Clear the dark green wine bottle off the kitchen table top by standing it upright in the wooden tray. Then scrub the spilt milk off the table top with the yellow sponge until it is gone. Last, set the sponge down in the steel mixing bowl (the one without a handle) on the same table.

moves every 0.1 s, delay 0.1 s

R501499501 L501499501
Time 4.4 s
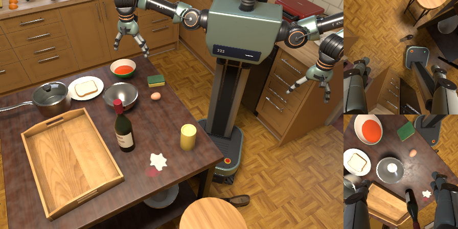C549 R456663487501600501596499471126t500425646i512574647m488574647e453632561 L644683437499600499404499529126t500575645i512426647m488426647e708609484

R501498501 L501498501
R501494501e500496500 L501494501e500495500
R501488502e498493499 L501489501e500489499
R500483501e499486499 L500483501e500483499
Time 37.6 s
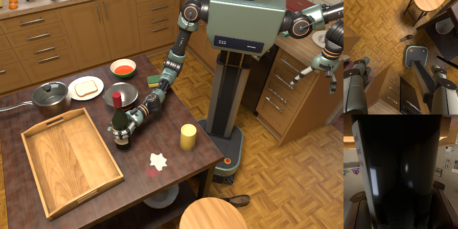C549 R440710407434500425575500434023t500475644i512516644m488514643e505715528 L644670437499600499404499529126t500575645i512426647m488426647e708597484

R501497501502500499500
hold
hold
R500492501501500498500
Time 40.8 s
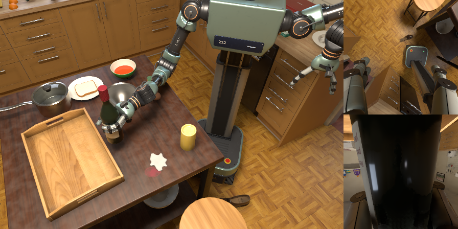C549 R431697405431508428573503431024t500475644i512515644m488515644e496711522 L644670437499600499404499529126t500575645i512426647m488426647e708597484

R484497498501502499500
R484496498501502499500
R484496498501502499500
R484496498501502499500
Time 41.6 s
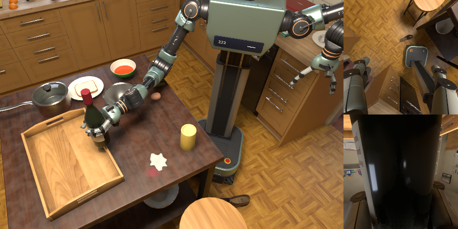C549 R416697401428508432569503427024t500475644i512515644m488515644e489706515 L644670437499600499404499529126t500575645i512426647m488426647e708597484

R484496498501502499500
R485496498501502499500
R485496498501502499500
R484496497501502499500
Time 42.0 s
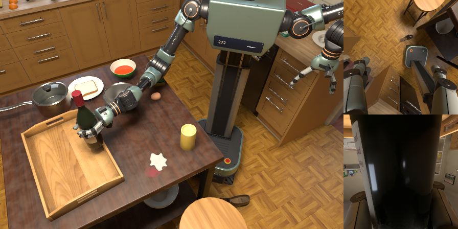C549 R409697399426508434567503426024t500475644i512515644m488515644e487703511 L644670437499600499404499529126t500575645i512426647m488426647e708597484

R484496497501502499500
R485496498501502499500
R485496498501502499500
R485497498501502499500
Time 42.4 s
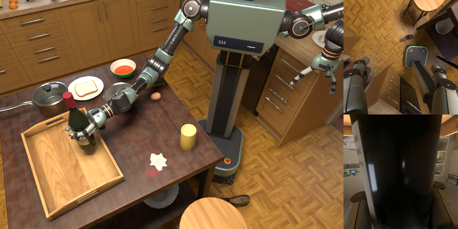C549 R401697397424508436565503424024t500475644i512515644m488515644e484699507 L644670437499600499404499529126t500575645i512426647m488426647e708597484

R488498499
R492500500501501499500
R494502500
R494502499501501499500
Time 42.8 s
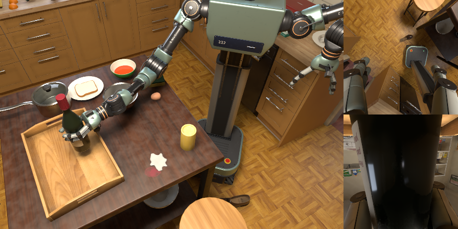C549 R396699396423508437563503423024t500475644i512515644m488515644e483696503 L644670437499600499404499529126t500575645i512426647m488426647e708597484

R497504500
R501507500
R502509501
R501509502
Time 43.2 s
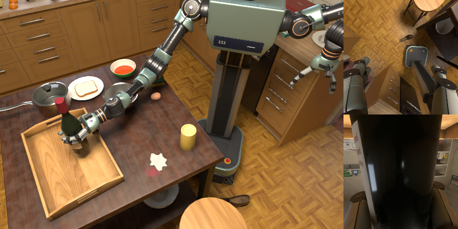C549 R394703396422508438563503422024t500475644i512515644m488515644e483695501 L644670437499600499404499529126t500575645i512426647m488426647e708597484

R501508502500501498500
R502508501
R502504500501500499500
hold
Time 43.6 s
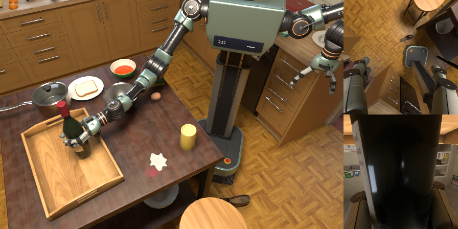C549 R394708396422508438562502422024t500475644i512515644m488515644e484695500 L644670437499600499404499529126t500575645i512426647m488426647e708597484

hold
hold
hold
hold
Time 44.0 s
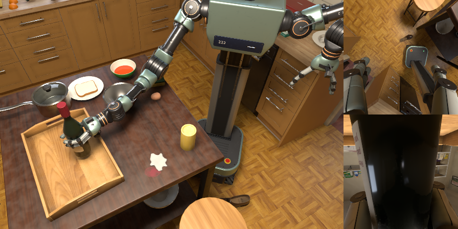C549 R394708396422508438562503422024t500475644i512515644m488515644e484695500 L644670437499600499404499529126t500575645i512426647m488426647e708597484

R501496501
hold
hold
R501498501
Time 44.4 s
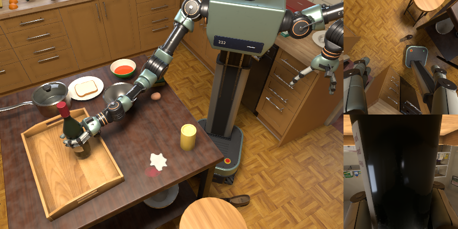C549 R394708396422508438562503422024t500475644i512515644m488515644e484695500 L644670437499600499404499529126t500575645i512426647m488426647e708597484

R502500501
R502502501
R502502501
R501502501
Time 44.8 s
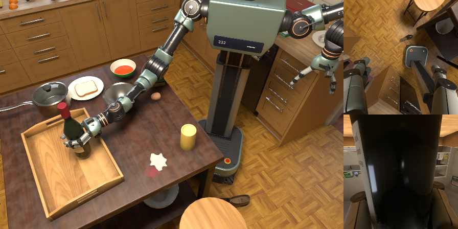C549 R394709396422508438562503422024t500475644i512515644m488515644e484695499 L644670437499600499404499529126t500575645i512426647m488426647e708597484

R501501500
R501501501
R501501501
hold
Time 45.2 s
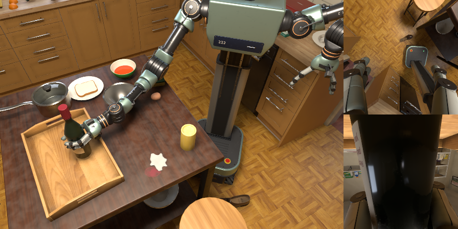C549 R394711396422508438562503422024t500475644i512515644m488515644e484695499 L644670437499600499404499529126t500575645i512426647m488426647e708597484

hold
hold
R501498500
R501499500
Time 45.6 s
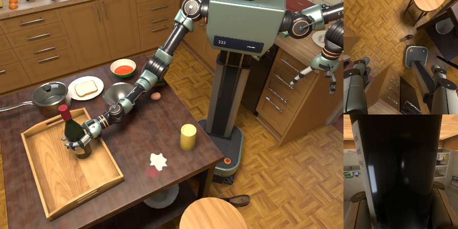C549 R394712396422508438562503422024t500475644i512515644m488515644e484695499 L644670437499600499404499529126t500575645i512426647m488426647e708597484

R501499501
hold
R501497501
hold
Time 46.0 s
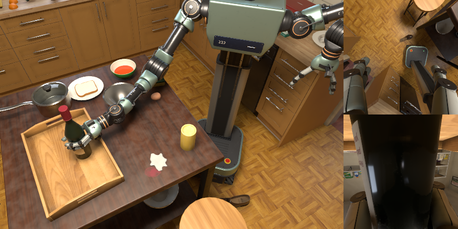C549 R394713396422508438562503422024t500475644i512515644m488515644e485694498 L644670437499600499404499529126t500575645i512426647m488426647e708597484

hold
R501498501
R501499501
hold
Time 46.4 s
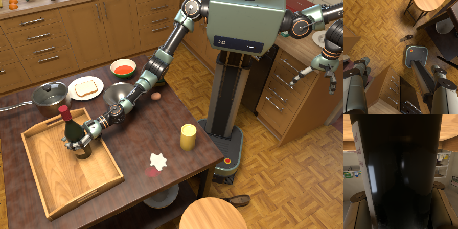C549 R394713396422508438562503422024t500475644i512515644m488515644e485694498 L644670437499600499404499529126t500575645i512426647m488426647e708597484

hold
hold
R501500500
R502502501
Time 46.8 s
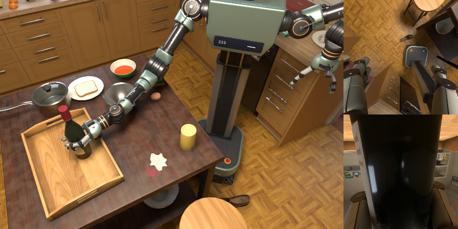C549 R394713396422508438562503422024t500475644i512515644m488515644e484694498 L644670437499600499404499529126t500575645i512426647m488426647e708597484

R502502501
hold
hold
hold
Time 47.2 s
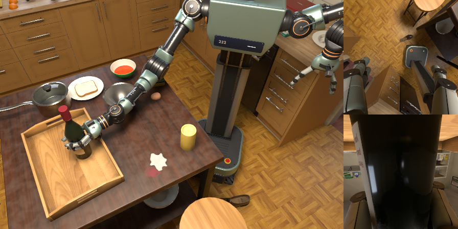C549 R394713396422508438562503422024t500474644i512515644m488515644e484693497 L644670438499600499404499529126t500575645i512426647m488426647e708597484

R501502501499500501500t500509498i500494498m500496499
R501501501t500501500i500499500m500500501
R501500501t500499500i500501500m500502500
R501499501t500498500i500503500m500503500
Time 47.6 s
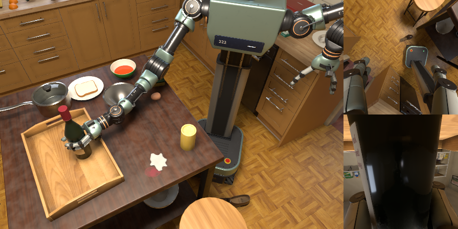C549 R394713396422507438563502422027t500472644i512516644m488516645e484693497 L645670438499600499404499529126t500575645i512426647m488426647e708597484

Rt500498499i500504500m500504499
Rt500493500i500513501m500513501
Rt500482501i500523502m500524502
Rt500472501i500529503m500530502
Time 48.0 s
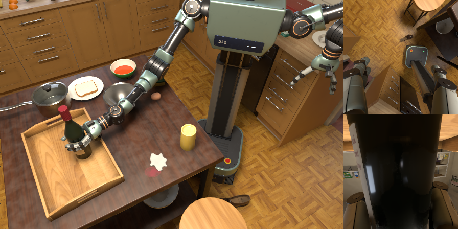C549 R394713396422507438563502422041t500466644i512524644m488524645e484693497 L644670437499600499404499529126t500575645i512426647m488426647e708597484

Rt500473501i500530502m500530501
Rt500474500i500529500m500524500
Rt500482500i500527499m500521500
R500499503t500491501i500518499m500519500
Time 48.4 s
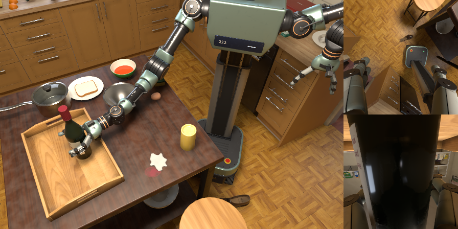C549 R394713396422507438562503422109t500433646i512560647m488558647e485693497 L644670437499600499404499529126t500575645i512426647m488426647e708597484

Rt500497501
Rt500496499
R500498501t500497499
Rt500498499
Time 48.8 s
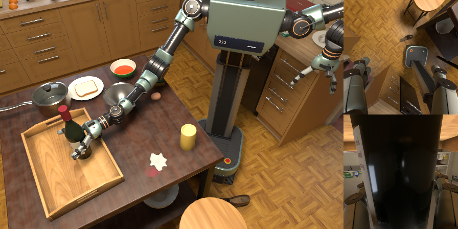C549 R394713396422507438562503422126t500426646i512574646m488574647e485694497 L644670437499600499404499529126t500575645i512426647m488426647e708597484

R502497503
R505494505
R506492507
R507492507
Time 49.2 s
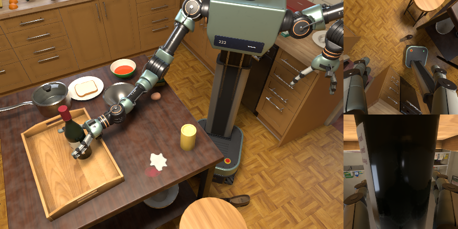C549 R395712397422507438562502422126t500424645i512574646m488574647e485695499 L644670437499600499404499529126t500575645i512426647m488426647e708597484

R510492509
R514489511
R517487514
R517487515
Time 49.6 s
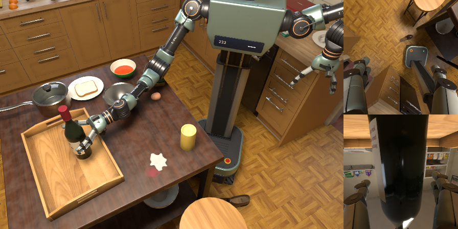C549 R400709401422507438562503422126t500424645i512574646m488574647e486699505 L644670437499600499404499529126t500575645i512426647m488426647e708597484

R518487515
R518487514
R519487514
R518487514
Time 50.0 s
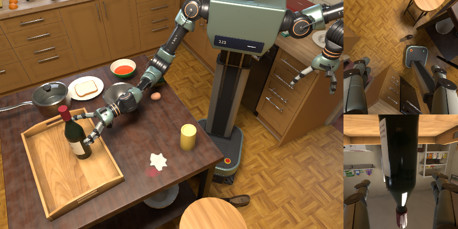C549 R407703407422508438563503422126t500424645i512574646m488574647e487704515 L644670438499600499404499529126t500575645i512426647m488426647e708597484

R516488513501500499500
R513491512502500496500
R512494510503501494500
R512495510504501493500
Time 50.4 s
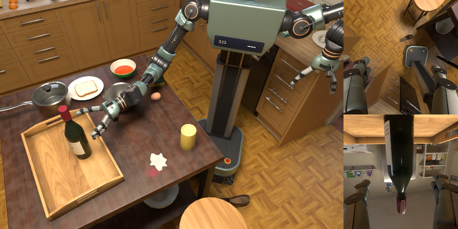C549 R414700412422512438562502422126t500424645i512574646m488574647e487706522 L645670438499600499404499529126t500575645i512426647m488426647e708597484

R512494510504500493500
R511494510504500493500
R509495508503500494500
R505498505
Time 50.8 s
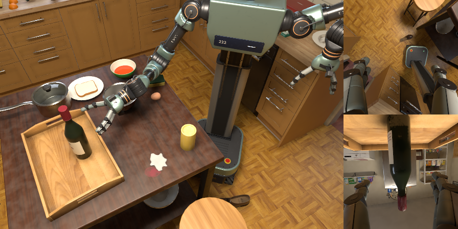C549 R419698416424523440562500422126t500424645i512574646m488574647e486706525 L645670437499600499404499529126t500575645i512426647m488426647e708597484

hold
hold
hold
hold
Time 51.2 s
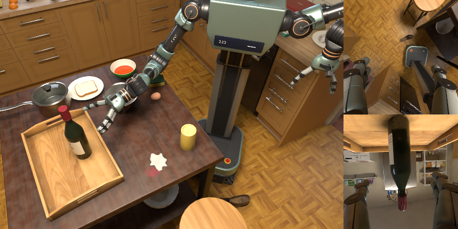C549 R420698416424525440562500422126t500424645i512574646m488574647e485706526 L644670437499600499404499529126t500575645i512426647m488426647e708597484

hold
R500499500
hold
hold
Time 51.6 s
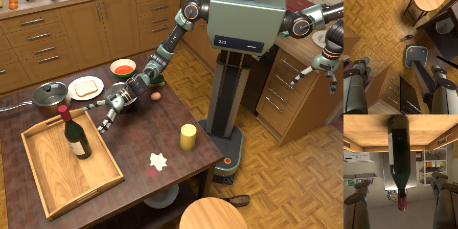C549 R420698416424525440562500422126t500424645i512574646m488574647e485706525 L644670438499600499404499529126t500575645i512426647m488426647e708597484

hold
hold
L501497501
Re502496500 L501494501e500494500
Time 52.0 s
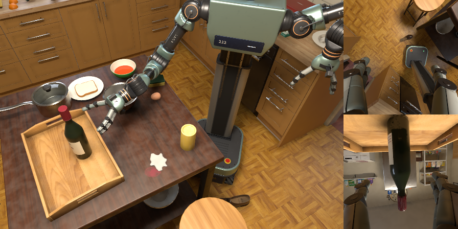C549 R419698416424525440562500422126t500424645i512574646m488574647e485706525 L644670437499600499404499529126t500575645i512426647m488426647e708597484

Re504493500 L500491501e500492499
R501500501e505492501 L500489502e500489499
Re505491501 L501488502e499487499
Re505489501 L501485501e499485499
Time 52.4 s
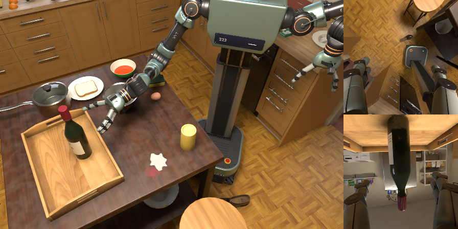C549 R420698416424525440562500422126t500424645i512574646m488574647e486703525 L644666437499600499404499529126t500575645i512426647m488426647e708594484

Re506487501 L500483501e499483499
Re506485500 L500482502e499481499
Re507484500 L500481502e499480499
Re507483500 L501479501e499479499
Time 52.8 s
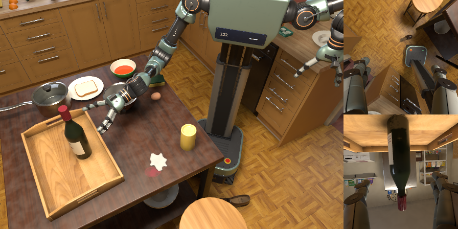C549 R420698416424525440562500422126t500424645i512574646m488574647e489698526 L644659437499600499404499529126t500575645i512426647m488426647e708587484

R500500502e507483500 L501478501e499478500
Re506483499 L500477501e498476501
Re506482498 L500477502e498476501
Re507482498 L500477502e499476501
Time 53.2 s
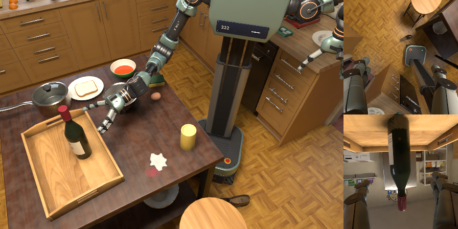C549 R420698416424525440562500422126t500424645i512574646m488574647e491691526 L645650437499600499404499529126t500575645i512426647m488426647e708577484

Re506482497 L501478501e499477500
Re506482497 L501479501e499478500
Re506481496 L501479501e500479499
Re505481496 L500480501e501481498
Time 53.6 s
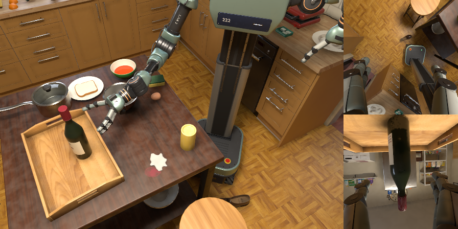C549 R420698416424525440562500422126t500424645i512574646m488574647e494683526 L645641437499600499404499529126t500575645i512426647m488426647e707568485

Re505481495 L500482502e501483498
R500498501e504484496 L500484502e500484498
Re503487496 L501487502e500486499
Re502490497 L501489501e499489500
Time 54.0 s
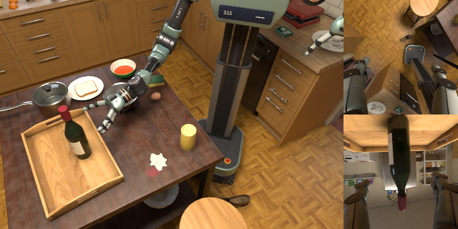C549 R420698416424525440562500422126t500424645i512574646m488574647e496675524 L645633437499600499404499529126t500575645i512426647m488426647e708561484

Re502493497 L500491501e499491500
L500493502e499493500
L500496502
hold
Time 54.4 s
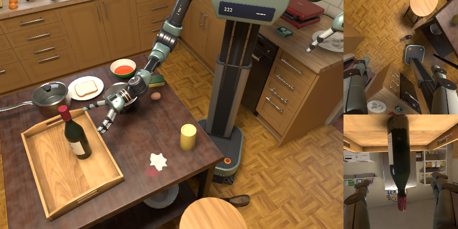C549 R420698416424525440562500422126t500424645i512574646m488574647e497672524 L644630437499600499404499529126t500575645i512426647m488426647e708557484

hold
R504498506501500499500t500506500i500495500m500495499
R508498510502501497500t500513500i500488500m500488499
R510498513503501496500t500512500i500488500m500489499
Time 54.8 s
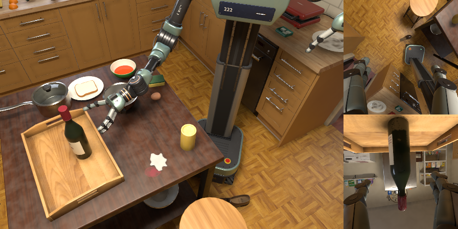C549 R421698417424526440562500422126t500428646i512571647m488571647e497672525 L644630437499600499404499529126t500575645i512426647m488426647e708556484

R511498514503502496500t500510500i500489500m500489500
R514500518504503494500t500506500i500496500m500495500
R518502523505503491500t500500501i500499500m500498500
R521502526506503490500t500504502i500493501m500493501
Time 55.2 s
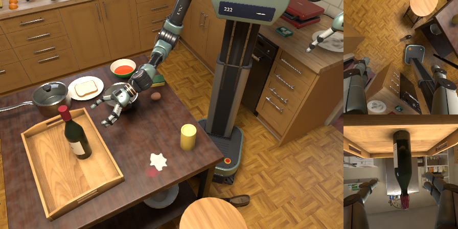C549 R426699424425536444559499420101t500441646i512559647m488559647e498673530 L644630437499600499404499529126t500575645i512426647m488426647e708556484

R522502527506503490500t500500499i500498500m500499500
R522501527506503490500t500501500i500498500m500498500
R521501526506504490500t500510500i500492500m500492500
R521502525506504490500t500500499i500501499m500501499
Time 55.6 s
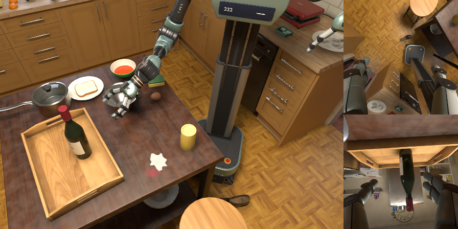C549 R436700435429551451556498417098t500441646i512556647m488556647e499674540 L644630437499600499404499529126t500575645i512426647m488426647e708556484

R522502525506504489500t500499499m500503500
R521502526506503490500
R521502527506503490500i500503500
R520502526506504490500
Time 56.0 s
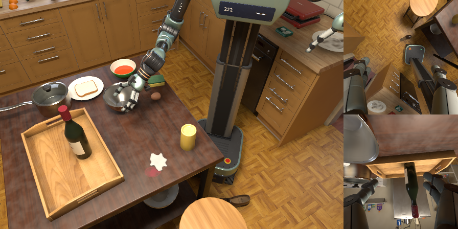C549 R445702447436565460551498414098t500442646i512556646m488557647e499673547 L644630437499600499404499529126t500575645i512426647m488426647e708556484

R520501527506504489500
R520501526506504489500
R520502525506504490500
R520503526506503490500
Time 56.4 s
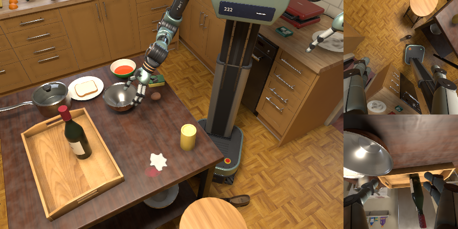C549 R454703458445578470546498411099t500442646i512558647m488558647e497671553 L644630437499600499404499529126t500575645i512426647m488426647e708556484

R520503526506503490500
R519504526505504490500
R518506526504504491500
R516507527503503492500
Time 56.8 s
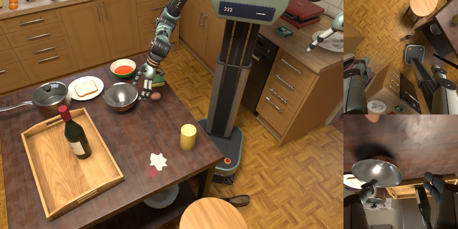C549 R463706469455587479541499409099t500442646i512558647m488558647e495669558 L645630437499600499404499529126t500575645i512426647m488426647e708556484

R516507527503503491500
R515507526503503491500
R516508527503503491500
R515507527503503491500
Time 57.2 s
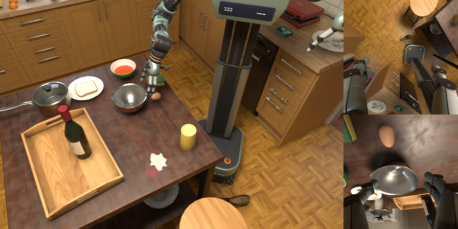C549 R470709480465593485537498407099t500442646i512558647m488558647e489662567 L644630437499600499404499529126t500575645i512426647m488426647e708556484

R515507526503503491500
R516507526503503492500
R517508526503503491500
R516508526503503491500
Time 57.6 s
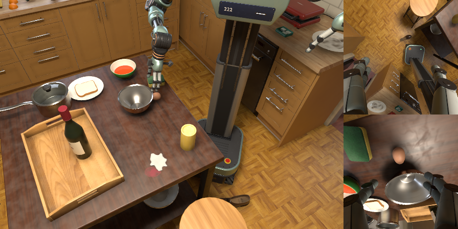C549 R477713492476597490533498406099t500442646i512558647m488558647e481652575 L644630437499600499404499529126t500575645i512426647m488426647e708556484

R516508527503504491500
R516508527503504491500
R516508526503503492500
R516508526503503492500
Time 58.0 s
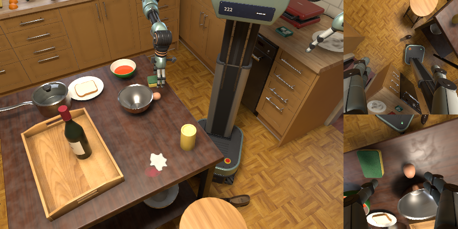C549 R484717503488599495528499404099t500442646i512558647m488558647e472639579 L644630438499600499404499529126t500575645i512426647m488426647e708556484

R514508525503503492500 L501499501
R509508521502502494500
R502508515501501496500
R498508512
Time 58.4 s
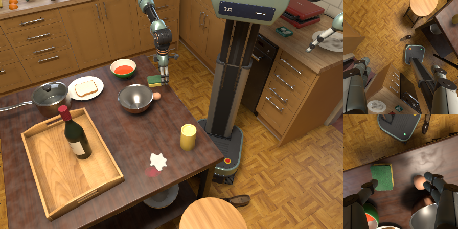C549 R489720513497600499524500403099t500442646i512558647m488558647e465626579 L645630438499600499404499529126t500575645i512426647m488426647e708557484

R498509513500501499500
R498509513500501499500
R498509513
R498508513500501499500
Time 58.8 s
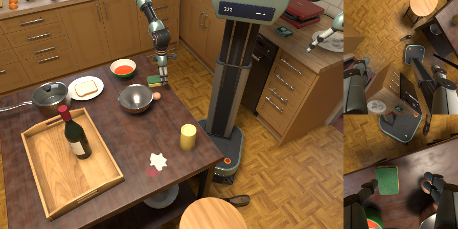C549 R488724518499600499523500403099t500442646i512558647m488558647e461620577 L644630437499600499404499529126t500575645i512426647m488426647e708557484

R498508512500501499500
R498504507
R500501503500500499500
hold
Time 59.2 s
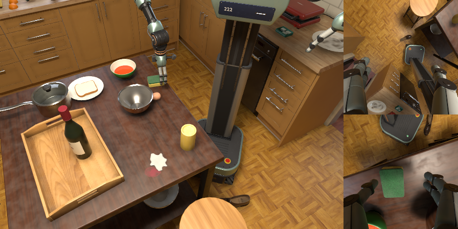C549 R487727522500600499522499402099t500442646i512558647m488558647e460617576 L645630438499600499404499529126t500575645i512426647m488426647e708557484

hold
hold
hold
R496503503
